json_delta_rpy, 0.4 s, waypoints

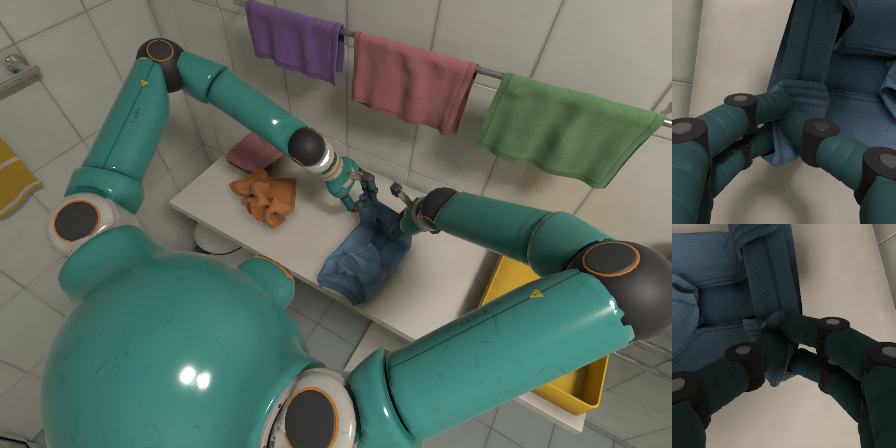R 494 -96 980, 38 41 -83, 93 -18 33, 0, tips 0 -8 144, 12 8 146, -12 10 146. L 500 8 980, 44 -36 -82, -90 -16 -40, 0, tips 0 6 144, 12 -4 145, -12 -8 146. Base. Camera -22 -296 1667, 48 37 -79, 59 -81 -2

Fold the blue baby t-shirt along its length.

{"right": {"position": {"x": -33.0, "y": 0.1, "z": -3.1}, "rotation": {"roll": 1.2, "pitch": 0.1, "yaw": 0.1}, "thumb": {"thumb_x": 0.0, "thumb_y": 2.0, "thumb_z": -0.9}, "index": {"index_x": 0.0, "index_y": -2.5, "index_z": -1.0}, "middle": {"middle_x": 0.0, "middle_y": -2.6, "middle_z": -1.1}}, "left": {"position": {"x": -33.9, "y": 0.4, "z": -3.4}, "rotation": {"roll": -0.9, "pitch": -0.2, "yaw": -0.1}, "thumb": {"thumb_x": 0.0, "thumb_y": -1.3, "thumb_z": -1.2}, "index": {"index_x": 0.0, "index_y": 0.4, "index_z": -0.4}, "middle": {"middle_x": 0.0, "middle_y": 3.8, "middle_z": -1.4}}}
